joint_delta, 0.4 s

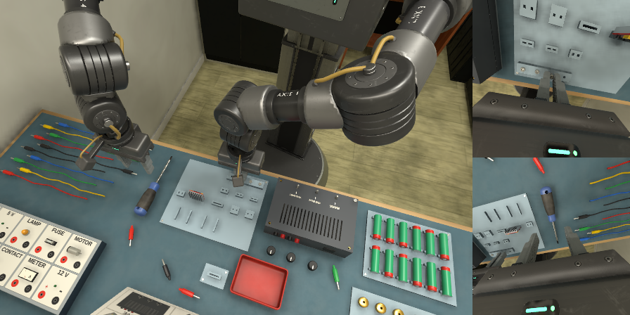R joints 101 14 -122 75 -64 18 -40, 614 -183 148, 0 0 -100, 20 -98 0, 52. L joints 87 -1 -117 91 -63 -3 13, 463 22 37, 0 0 -100, 20 -98 0, 8. Torso joints 777. Base. Camera 777 200 719, -45 -28 -85, -50 86 -2

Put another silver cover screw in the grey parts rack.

L492498496495504494497497 B500500500
